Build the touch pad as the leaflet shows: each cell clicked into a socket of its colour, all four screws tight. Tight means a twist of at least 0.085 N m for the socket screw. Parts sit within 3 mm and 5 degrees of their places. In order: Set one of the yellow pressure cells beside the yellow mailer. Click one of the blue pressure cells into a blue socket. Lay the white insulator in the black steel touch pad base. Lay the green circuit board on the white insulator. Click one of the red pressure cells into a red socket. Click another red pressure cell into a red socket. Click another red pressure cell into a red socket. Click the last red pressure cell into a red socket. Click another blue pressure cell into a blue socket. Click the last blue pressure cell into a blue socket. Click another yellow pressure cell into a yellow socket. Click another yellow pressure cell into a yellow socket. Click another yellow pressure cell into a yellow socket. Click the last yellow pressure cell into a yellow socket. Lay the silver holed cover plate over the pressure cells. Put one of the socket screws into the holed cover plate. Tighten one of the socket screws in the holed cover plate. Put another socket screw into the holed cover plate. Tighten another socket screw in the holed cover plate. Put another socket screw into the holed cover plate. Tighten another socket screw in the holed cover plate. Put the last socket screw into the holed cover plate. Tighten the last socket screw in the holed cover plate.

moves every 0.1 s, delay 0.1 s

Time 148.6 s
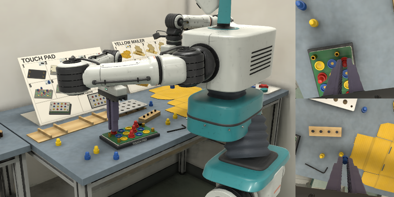C518 R527598602500600501563500578012e586537648 L466624542501600499440501580016e450556470

hold
hold
hold
R499501498500502500500 L500496499
R497502496500504500500 L500491498500500500503
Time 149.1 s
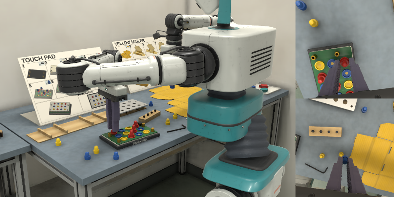C518 R527598602500600501563500577012e586537648 L466624542501600499440501580023e450556470

R495503493500508500500 L499485496
R493504489500511500500 L497481493500500500511
R491504486500514500500 L493484484
R490504485500516501500 L489489475
